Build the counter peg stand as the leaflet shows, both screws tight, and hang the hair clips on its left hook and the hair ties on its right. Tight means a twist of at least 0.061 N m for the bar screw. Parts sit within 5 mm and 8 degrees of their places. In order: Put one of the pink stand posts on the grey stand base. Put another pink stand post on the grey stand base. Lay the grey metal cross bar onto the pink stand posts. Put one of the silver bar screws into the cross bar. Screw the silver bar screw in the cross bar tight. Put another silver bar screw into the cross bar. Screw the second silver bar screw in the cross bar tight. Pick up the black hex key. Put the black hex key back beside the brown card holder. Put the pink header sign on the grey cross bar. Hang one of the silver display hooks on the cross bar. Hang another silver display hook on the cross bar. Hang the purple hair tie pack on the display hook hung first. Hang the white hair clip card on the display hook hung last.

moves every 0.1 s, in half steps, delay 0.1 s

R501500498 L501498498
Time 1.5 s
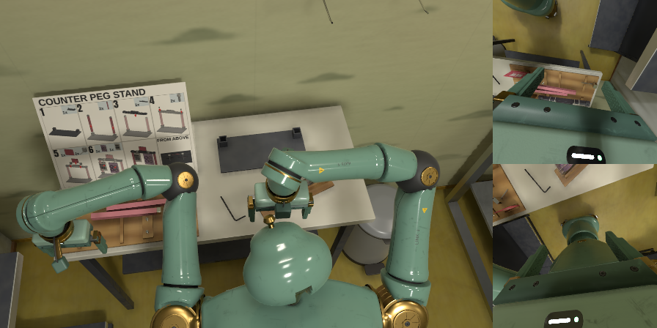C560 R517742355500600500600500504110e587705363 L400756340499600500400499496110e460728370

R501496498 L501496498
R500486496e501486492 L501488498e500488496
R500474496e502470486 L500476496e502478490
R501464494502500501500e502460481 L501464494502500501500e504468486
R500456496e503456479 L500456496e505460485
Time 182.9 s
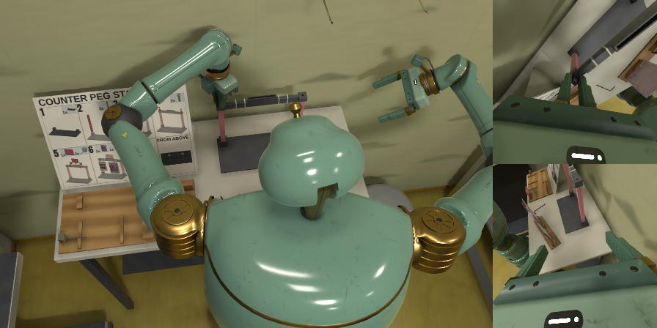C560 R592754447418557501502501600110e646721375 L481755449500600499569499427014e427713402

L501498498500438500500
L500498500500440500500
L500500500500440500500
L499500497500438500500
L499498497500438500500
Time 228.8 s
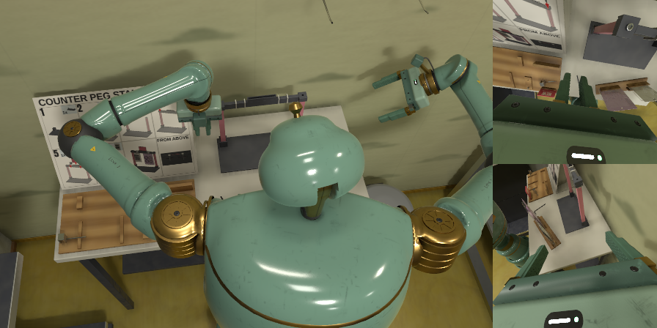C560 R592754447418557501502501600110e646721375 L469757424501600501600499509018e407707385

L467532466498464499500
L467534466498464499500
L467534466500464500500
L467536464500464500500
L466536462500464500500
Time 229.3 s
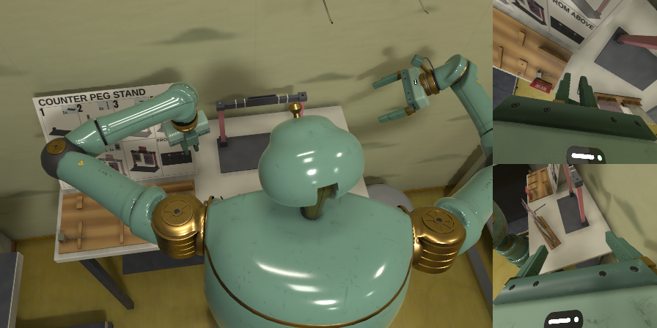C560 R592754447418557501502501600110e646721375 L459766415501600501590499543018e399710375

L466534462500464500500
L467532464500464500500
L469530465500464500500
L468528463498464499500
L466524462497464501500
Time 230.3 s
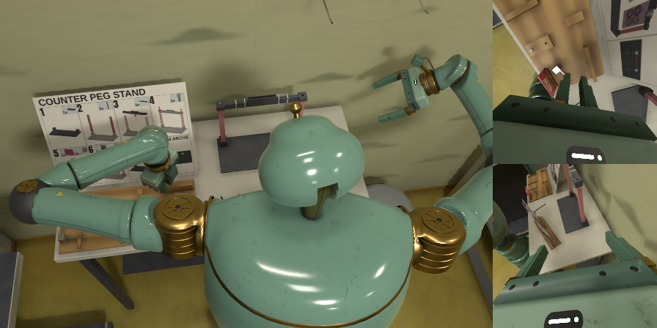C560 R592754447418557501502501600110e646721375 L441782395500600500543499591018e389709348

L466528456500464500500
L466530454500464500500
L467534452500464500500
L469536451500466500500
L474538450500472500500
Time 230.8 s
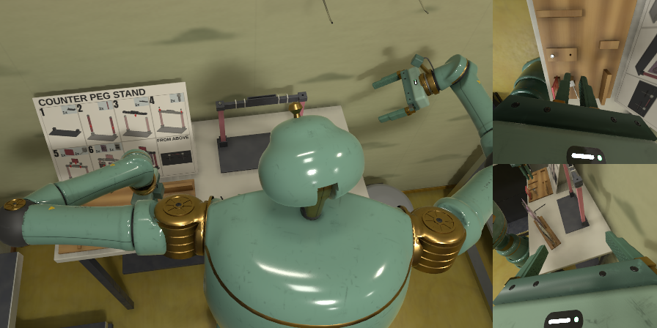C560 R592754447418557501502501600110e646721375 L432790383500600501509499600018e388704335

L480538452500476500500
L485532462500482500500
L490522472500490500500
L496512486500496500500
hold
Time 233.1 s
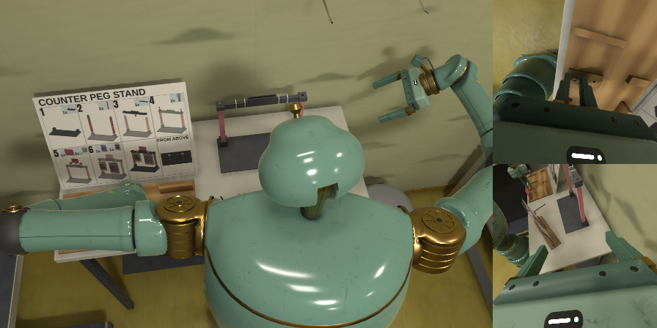C560 R592754447418557501502501600110e646721375 L427803371499600500488500599011e388703332

hold
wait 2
L501496498
L501492498
L500486500
L500480500e501498484
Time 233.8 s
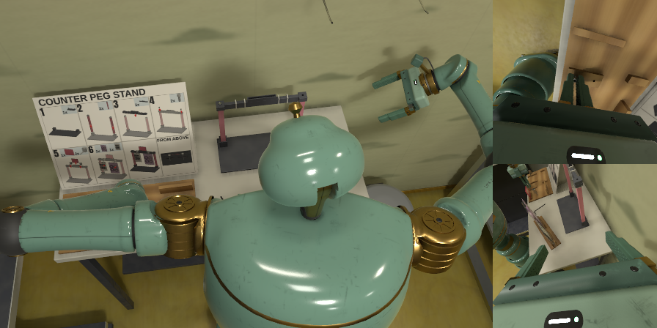C560 R592754447418557501502501600110e646721375 L427802371500600500488500599007e388703331

L502464507
L504452520
L513452540
L521458561
L526466571
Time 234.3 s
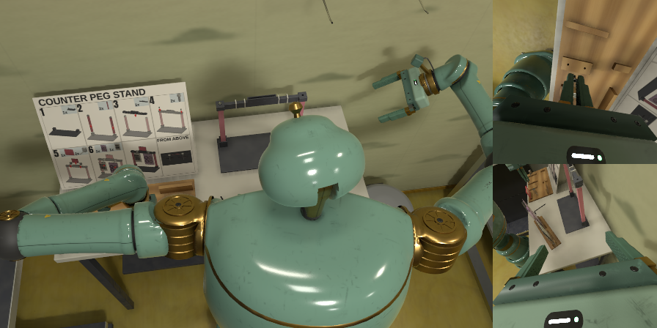C560 R592754447418557501502501600110e646721375 L429792377499600500488499599007e388702329

L528468572
L534462565
L540456559
L545454556
L549456551
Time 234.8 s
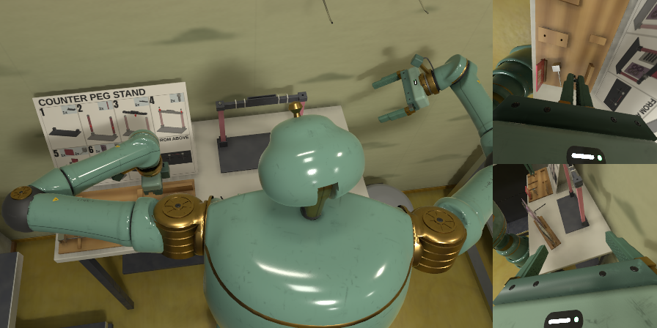C560 R592754447418557501502501600110e646721375 L438781395499600500488500599007e389707345

L551456545
L554454542
L556456541
L561456540
L564458537
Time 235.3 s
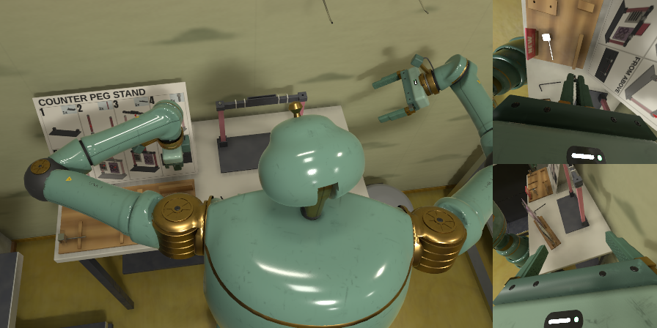C560 R592754447418557501502501600110e646721375 L453769407499600500488500599007e394710363

L565458533
L565460533
L566462531
L568464532
L568468532
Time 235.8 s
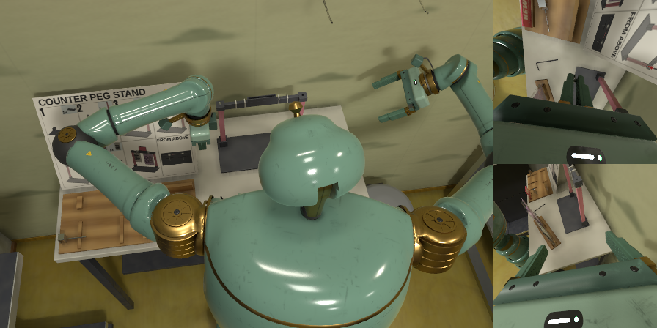C560 R592754447418557501502501600110e646721375 L471758417499600500488500599007e405708383

L569470532
L569472532
L571476535
L572482537
L574486538
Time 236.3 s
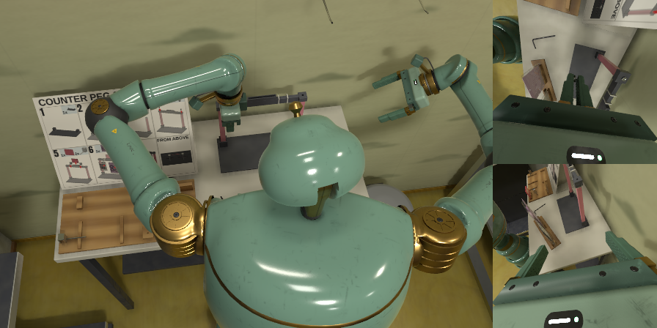C560 R592754447418557501502501600110e646721375 L490751426499600500488500599007e422703398

L574490538
L575492536
L575494534
L575496534
L575498534
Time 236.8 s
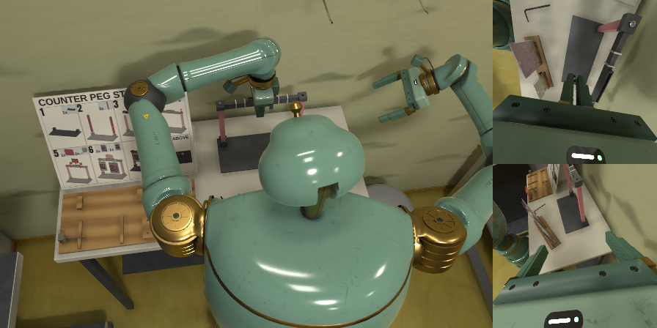C560 R592754447418557501502501600110e646721375 L510749436499600500488500599007e442700408

L575500534
L575500536
L571498539
L568500543
L557504545
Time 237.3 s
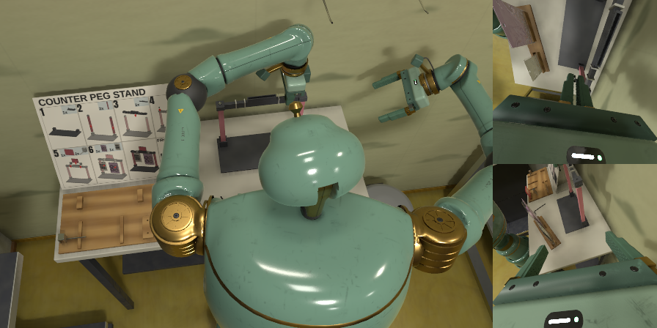C560 R592754447418557501502501600110e646721375 L531748446499600499488501599007e466700412

L544506547
L527508540
L512510527
L504506514
hold
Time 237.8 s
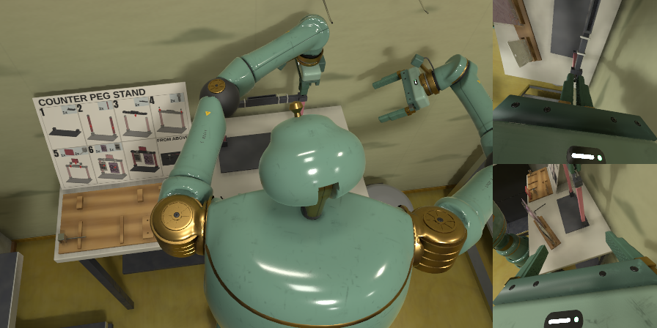C560 R592754447418557501502501600110e646721375 L540750456499600500488500599007e484702410

L497500501
hold
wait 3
L501502498
hold
L503502499
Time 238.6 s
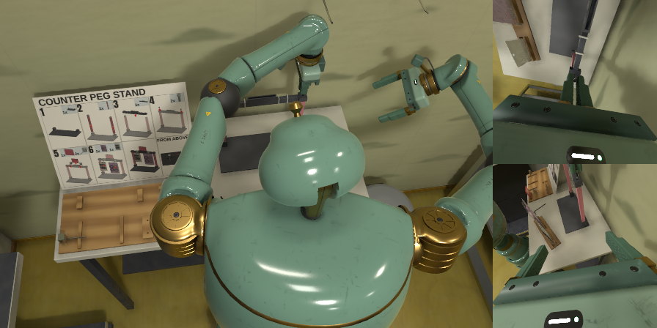C560 R592754447418557501502501600110e646721375 L540751456499600500488500599007e485702410

L500502500
L500502500
L500502500
L501502498
L499504497
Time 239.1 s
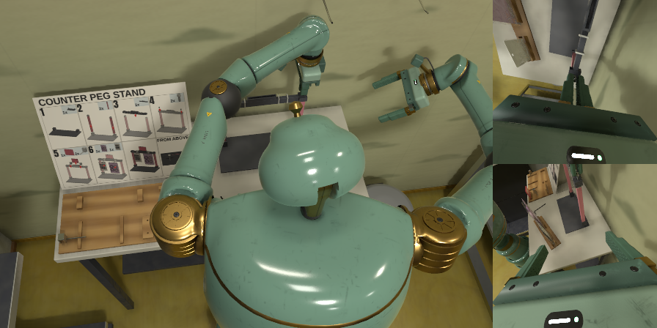C560 R592754447418557501502501600110e646721375 L540752456500600500488500599007e485703410

L498504499
hold
L500502500
L501504498
L499504497
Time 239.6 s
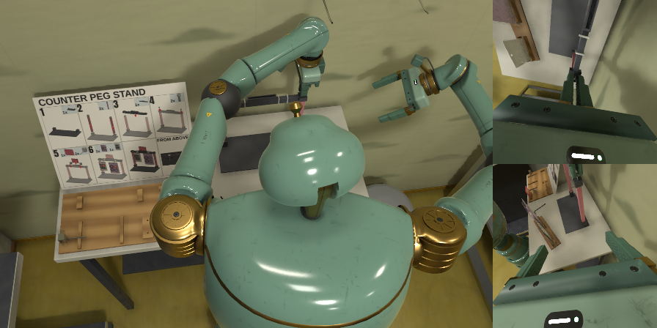C560 R592754447418557501502501600110e646721375 L540753456500600500488500599007e485704410

L498502499
L498502499
L501502498
L501502498
L500502500
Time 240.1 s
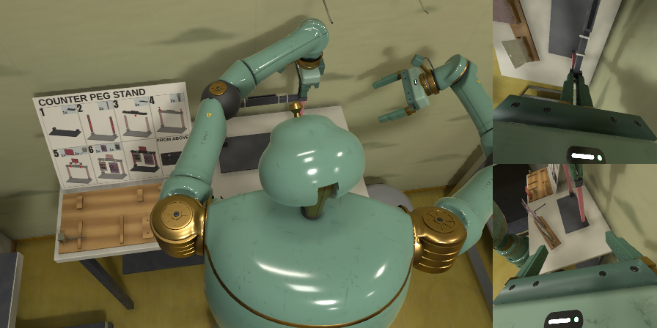C560 R592754447418557501502501600110e646721375 L540754456499600500488500599007e485704410

L500502500
hold
hold
L501500498
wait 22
L498500499501506498500
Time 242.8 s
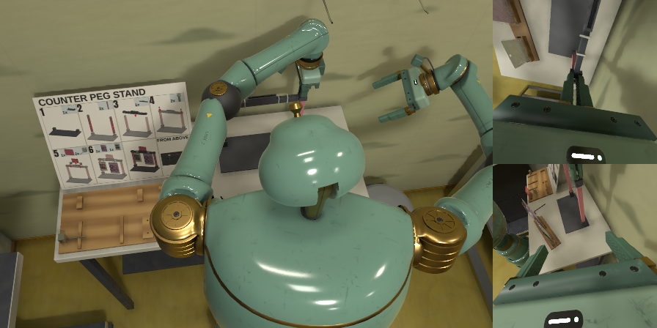C560 R592754447418557501502501600110e646721375 L540754456499600500488500599007e485704410

L498500499501518498500
L500500500500528500500
L501500498500530500500
L501500498500530500500
L498500499500530500500
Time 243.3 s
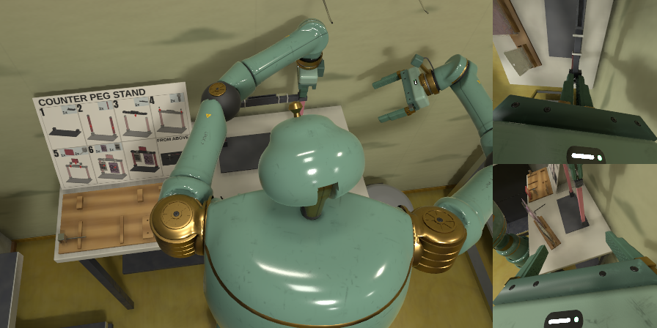C560 R592754447418557501502501600110e646721375 L540754456500600500506500600007e485705410

L500500500500532500500
L500500500500532500500
L500500500500530500500
L498500499500530500500
L499500497500530500500
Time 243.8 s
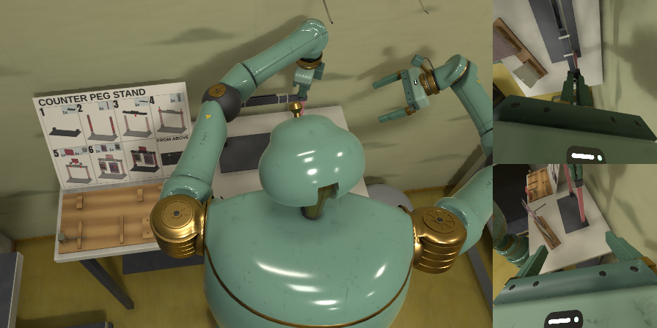C560 R592754447418557501502501600110e646721375 L540754457500600500535500594007e485706410

L501500498500530500500
L500500500500530500500
L500500500500530500500
L501500498502530501500
L501500498502530501500
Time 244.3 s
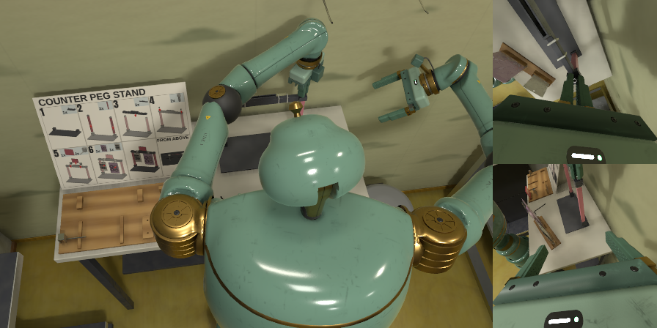C560 R592754447418557501502501600110e646721375 L540754457500600500560500580007e485708410

L498500499500532500500
L498500499500532500500
L500500500500524500500
hold
hold
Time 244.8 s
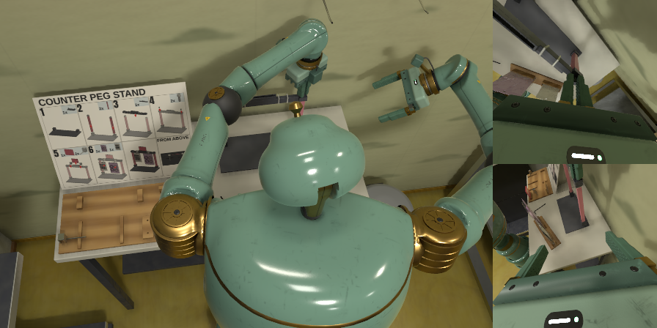C560 R592754447418557501502501600110e646721375 L540754457501600500579499561007e486709410

hold
L500500500500514500500
L500500500500542500500
L501500498500562500500
L499500497500568500500
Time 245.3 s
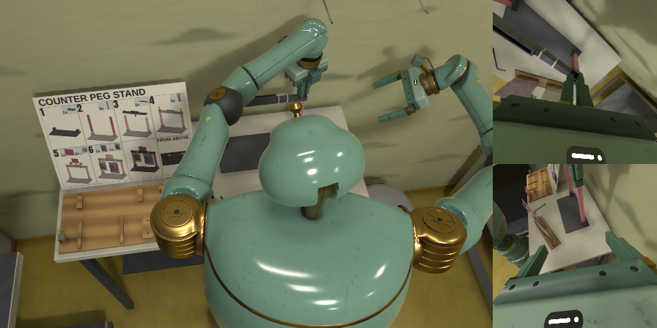C560 R592754447418557501502501600110e646721375 L540754457501600500588500548007e486709410

L500500500502568501500
L500500500502568501500
L500500500500566500500
L498500499500566500500
L498500499500568500500
